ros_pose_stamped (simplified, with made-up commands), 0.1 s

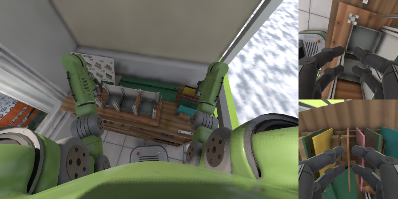R 494 -401 193, 0 -1 -100, -91 42 0, 12, tips 18 -14 146, 18 14 146, -18 14 146, -18 -14 146. L 498 327 264, 0 0 -100, 100 -2 0, 13, tips 19 14 147, 18 -14 147, -18 -15 147, -18 15 146. Base. Camera 101 -4 833, 50 -3 -86, -5 -100 0
right_pose: {position: {x: 0.4943, y: -0.4013, z: 0.1926}, orientation: {x: 0.538, y: -0.843, z: 0.004, w: 0.005}}
right_gripper: {position: 0.0116}
right_thumb: {thumb_x: 0.0184, thumb_y: -0.0138, thumb_z: 0.1461}
right_index: {index_x: 0.0184, index_y: 0.0139, index_z: 0.1462}
right_middle: {middle_x: -0.0184, middle_y: 0.0142, middle_z: 0.1464}
right_ring: {ring_x: -0.0184, ring_y: -0.0140, ring_z: 0.1462}
left_pose: {position: {x: 0.4983, y: 0.3266, z: 0.2635}, orientation: {x: 0.714, y: 0.700, z: -0.001, w: 0.000}}
left_gripper: {position: 0.0127}
left_thumb: {thumb_x: 0.0186, thumb_y: 0.0143, thumb_z: 0.1466}
left_index: {index_x: 0.0184, index_y: -0.0144, index_z: 0.1467}
left_middle: {middle_x: -0.0184, middle_y: -0.0146, middle_z: 0.1469}
left_ring: {ring_x: -0.0184, ring_y: 0.0145, ring_z: 0.1464}
base: {forward: 0.0000, left: 0.0000, turn_left: 0.000}

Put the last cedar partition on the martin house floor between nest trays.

right_pose: {position: {x: 0.4944, y: -0.4010, z: 0.1893}, orientation: {x: 0.538, y: -0.843, z: 0.004, w: 0.005}}
right_gripper: {position: 0.0121}
right_thumb: {thumb_x: 0.0184, thumb_y: -0.0139, thumb_z: 0.1462}
right_index: {index_x: 0.0184, index_y: 0.0136, index_z: 0.1463}
right_middle: {middle_x: -0.0184, middle_y: 0.0143, middle_z: 0.1464}
right_ring: {ring_x: -0.0184, ring_y: -0.0142, ring_z: 0.1462}
left_pose: {position: {x: 0.4984, y: 0.3264, z: 0.2636}, orientation: {x: 0.714, y: 0.700, z: -0.001, w: 0.000}}
left_gripper: {position: 0.0128}
left_index: {index_x: 0.0184, index_y: -0.0150, index_z: 0.1466}
left_middle: {middle_x: -0.0184, middle_y: -0.0146, middle_z: 0.1470}
left_ring: {ring_x: -0.0184, ring_y: 0.0143, ring_z: 0.1457}
base: {forward: -0.0001, left: -0.0001, turn_left: 0.000}
